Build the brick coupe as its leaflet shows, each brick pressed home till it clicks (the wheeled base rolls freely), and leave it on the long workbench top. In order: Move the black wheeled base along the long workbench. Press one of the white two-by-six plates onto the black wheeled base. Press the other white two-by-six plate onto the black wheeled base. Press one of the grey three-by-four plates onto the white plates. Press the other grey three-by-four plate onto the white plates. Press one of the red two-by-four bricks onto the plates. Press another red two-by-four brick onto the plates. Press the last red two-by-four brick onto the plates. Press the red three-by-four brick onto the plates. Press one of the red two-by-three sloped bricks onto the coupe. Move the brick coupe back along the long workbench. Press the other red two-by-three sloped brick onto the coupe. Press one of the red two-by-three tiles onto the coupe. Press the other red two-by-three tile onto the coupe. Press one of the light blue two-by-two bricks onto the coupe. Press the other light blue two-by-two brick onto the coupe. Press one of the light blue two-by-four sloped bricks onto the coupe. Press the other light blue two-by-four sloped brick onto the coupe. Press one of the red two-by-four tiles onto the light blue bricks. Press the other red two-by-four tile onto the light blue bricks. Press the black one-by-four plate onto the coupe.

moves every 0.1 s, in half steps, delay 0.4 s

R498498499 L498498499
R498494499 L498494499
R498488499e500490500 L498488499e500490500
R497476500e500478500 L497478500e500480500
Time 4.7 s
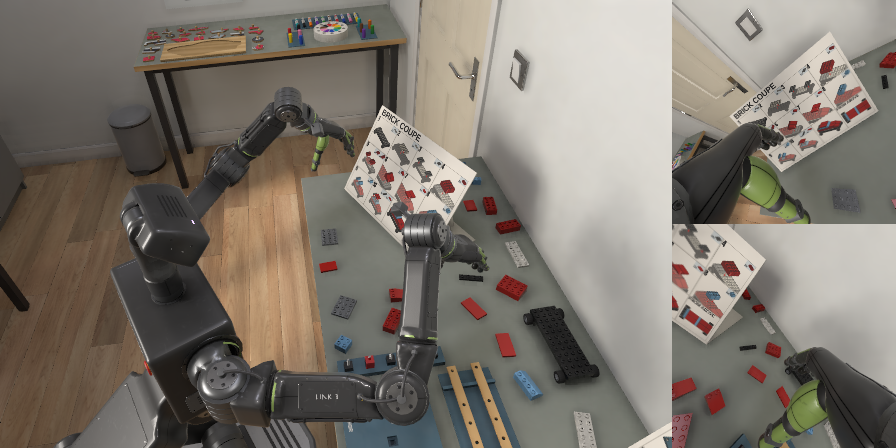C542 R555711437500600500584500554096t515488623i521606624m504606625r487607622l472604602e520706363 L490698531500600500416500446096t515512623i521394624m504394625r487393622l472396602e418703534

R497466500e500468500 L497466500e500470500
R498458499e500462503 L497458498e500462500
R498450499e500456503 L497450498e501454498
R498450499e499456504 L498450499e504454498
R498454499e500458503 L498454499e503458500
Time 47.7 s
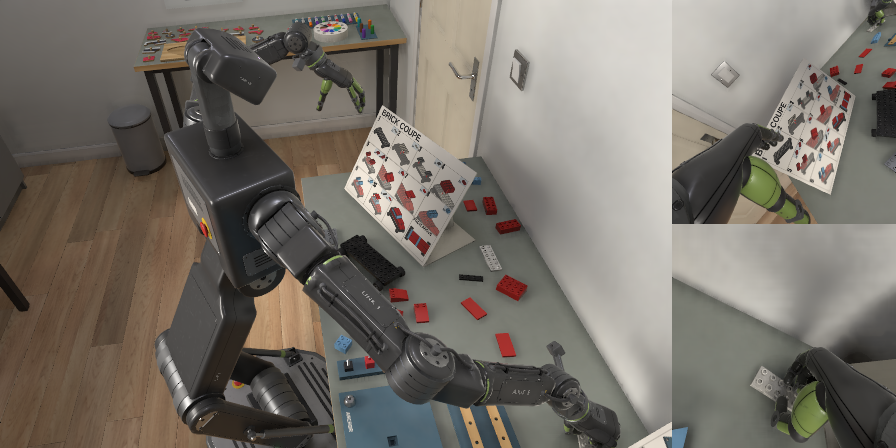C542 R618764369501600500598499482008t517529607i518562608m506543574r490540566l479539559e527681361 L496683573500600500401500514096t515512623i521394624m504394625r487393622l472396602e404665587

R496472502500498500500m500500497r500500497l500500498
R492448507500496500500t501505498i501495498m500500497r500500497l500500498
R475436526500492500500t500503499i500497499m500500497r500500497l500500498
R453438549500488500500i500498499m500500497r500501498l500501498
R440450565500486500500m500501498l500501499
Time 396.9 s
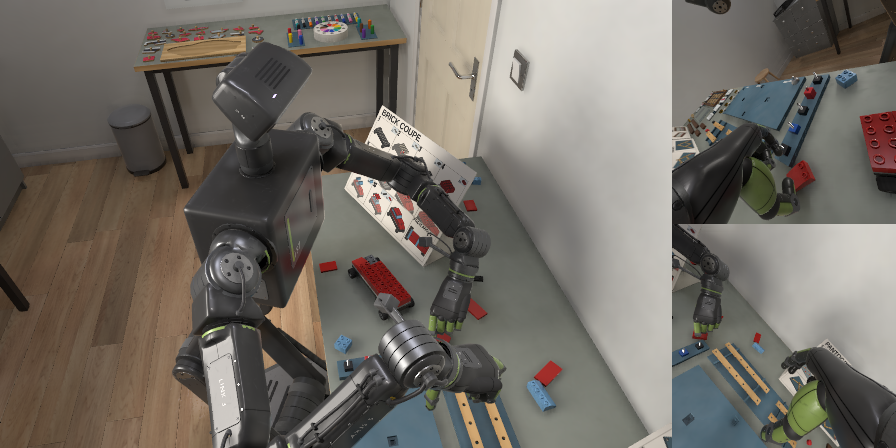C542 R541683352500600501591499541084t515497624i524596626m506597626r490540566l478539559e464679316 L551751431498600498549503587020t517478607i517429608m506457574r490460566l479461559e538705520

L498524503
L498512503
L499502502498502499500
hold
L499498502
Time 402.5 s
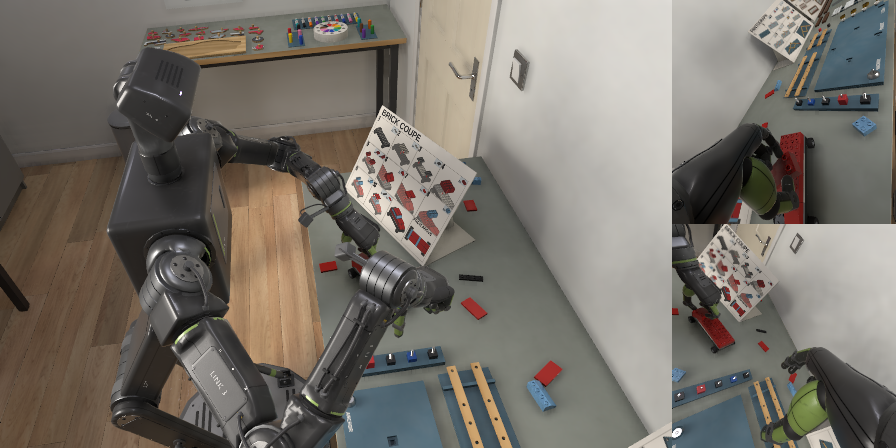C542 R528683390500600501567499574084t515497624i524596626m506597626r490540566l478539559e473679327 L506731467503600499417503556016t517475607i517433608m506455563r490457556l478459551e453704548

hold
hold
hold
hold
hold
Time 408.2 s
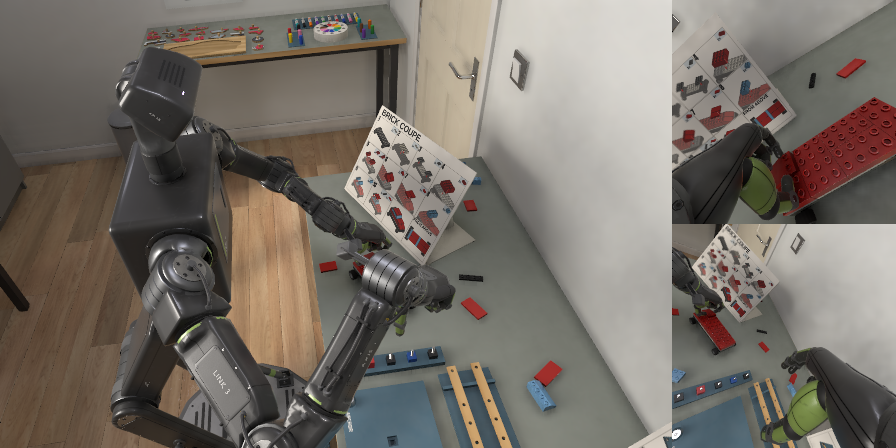C542 R529683391500600501567500574084t515497624i524596626m506597626r490540566l478539559e473679327 L514751487504600497412503453015t517474606i517432608m506455563r490457556l478459551e448715541

hold
L497496500
L498496499
L501496498
L500498497
hold
L497500498
L497502498
L497502498
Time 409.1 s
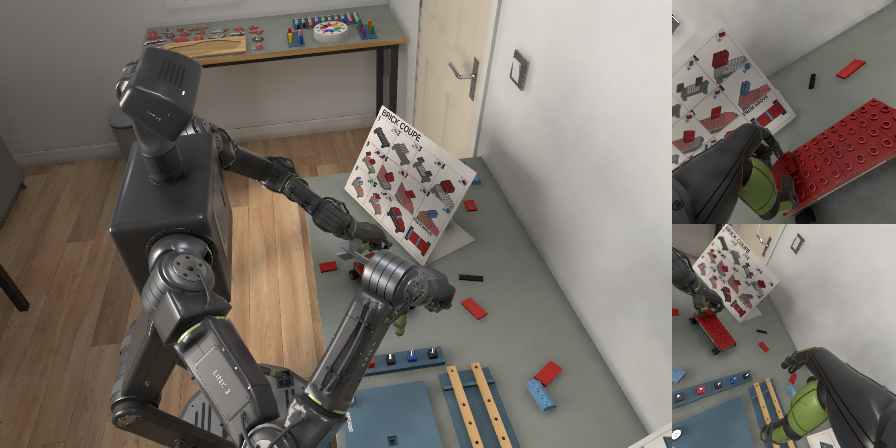C542 R529683391500600501567499574084t515497624i524596626m506597626r490540566l478539559e473679327 L515751487505600497412503453015t517474606i517432608m506455563r490457556l478459551e448715540

L497502498
L499498502
L497498500
hold
hold
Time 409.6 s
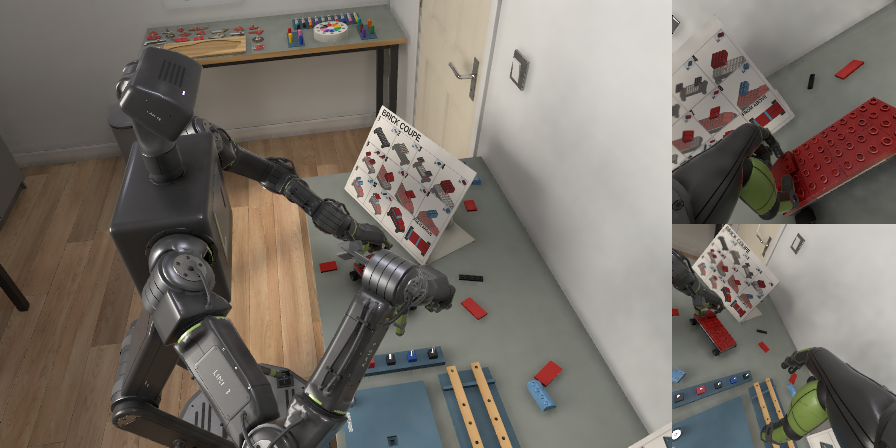C542 R529683391500600501567499574084t515497624i524596626m506597626r490540566l478539559e473679327 L515751486505600497412503453015t517474606i517432608m506455563r490457556l478459551e448716539

hold
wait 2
L497496500
hold
L500496500
hold
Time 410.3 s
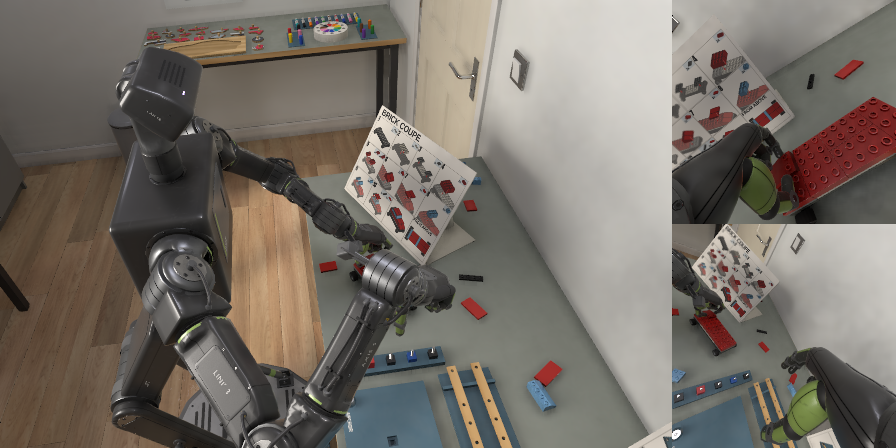C542 R529683391500600501567500574084t515497624i524596626m506597626r490540566l478539559e473679327 L515751486505600497412503453015t517474606i517432608m506455563r490457556l478459551e448716539

L502498501
L501500498
L500500497
L497500498
L498500499
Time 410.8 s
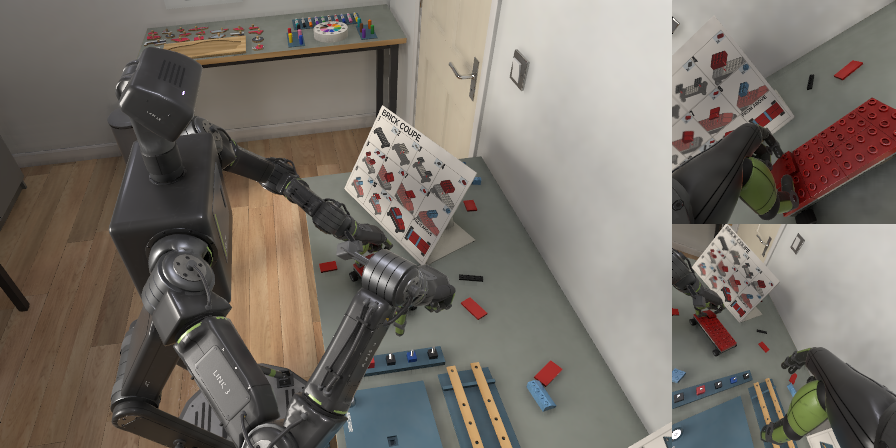C542 R529683391500600501567499574084t515497624i524596626m506597626r490540566l478539559e473679327 L515751485505600497412503453015t517474606i517432608m506455563r490457556l478459551e449716539

L498502499
hold
L499498502
hold
hold
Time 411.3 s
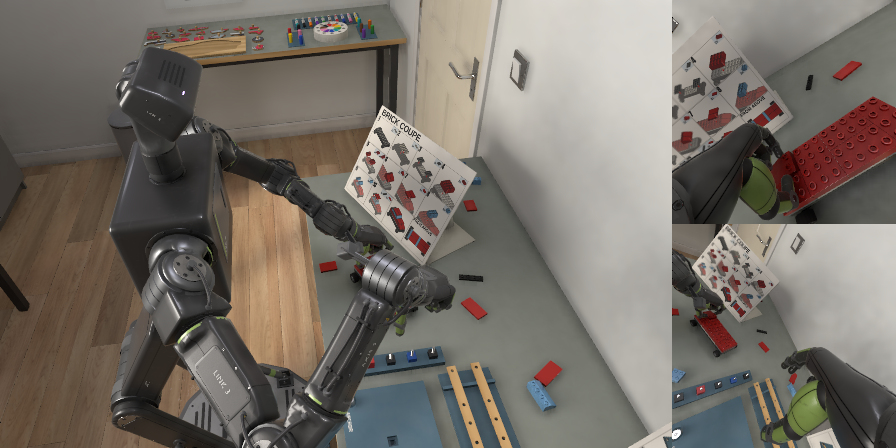C542 R529683391500600501567499574084t515497624i524596626m506597626r490540566l478539559e473679327 L515751485505600497412503453015t517474606i517432608m506455563r490457556l478459551e449716538

hold
hold
hold
Li502510496
hold
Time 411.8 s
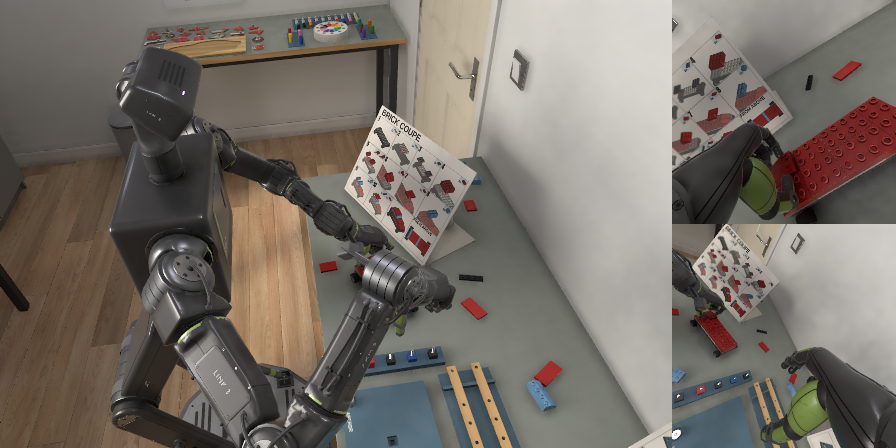C542 R529683391500600501567500574084t515497624i524596626m506597626r490540566l478539559e473679327 L515751484504600497412503453015t517474606i517432608m506455563r490457556l478459551e449716538

L497496500
hold
L498498499
L500498497
L500498497
L498500496
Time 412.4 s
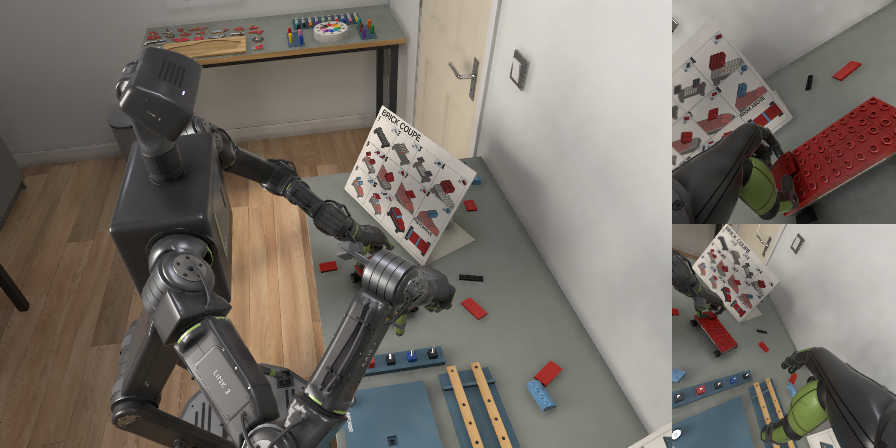C542 R529683391500600501567499574084t515497624i524596626m506597626r490540566l478539559e473679327 L515751484505600497412503453015t517474606i517432608m506455563r490457556l478459551e449716538

hold
L497502498
L498502499
L499498502
hold
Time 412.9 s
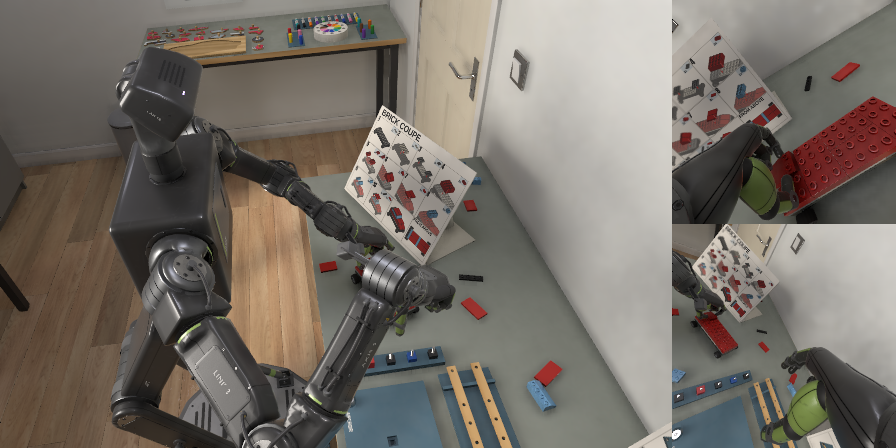C542 R529683391500600501567499574084t515497624i524596626m506597626r490540566l478539559e473679327 L516751483505600497412503453015t517474606i517432608m506455563r490457556l478459551e450716537

hold
L497498500
hold
hold
hold
